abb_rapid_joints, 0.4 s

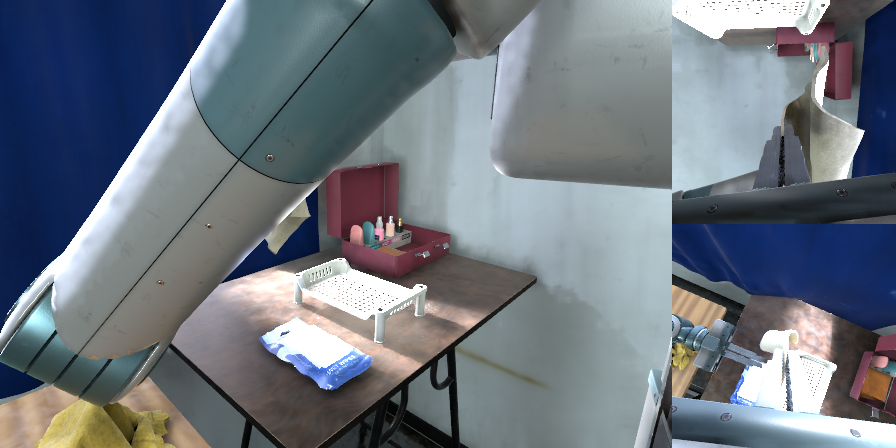R joints 88 46 -69 123 79 -102 73, 580 -219 468, 34 0 -94, 0 -100 0, 6. L joints 42 12 -59 72 -49 56 -85, 554 -184 267, -23 -97 -1, 97 -23 -11, 3. Torso joints 876. Base. Camera 70 454 461, 47 -84 -27, -87 -49 1
T_ROB_R: MoveAbsJ [87.9,45.7,-69.2,123.2,79.3,-102.0,73.3], vmax, fine, tool0;
T_ROB_R: g_MoveTo 6.5;
T_ROB_L: MoveAbsJ [41.5,11.9,-58.7,72.1,-49.3,56.3,-85.5], vmax, fine, tool0;
T_ROB_L: g_MoveTo 2.9;
Set_torso [875.8];
Set_base [0.0,0.0,0.0];

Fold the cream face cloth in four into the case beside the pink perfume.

T_ROB_R: MoveAbsJ [87.5,45.8,-68.8,122.4,80.0,-102.0,76.2], vmax, fine, tool0;
T_ROB_R: g_MoveTo 7.5;
T_ROB_L: MoveAbsJ [42.6,13.2,-59.5,73.6,-50.5,55.5,-83.9], vmax, fine, tool0;
T_ROB_L: g_MoveTo 0.0;
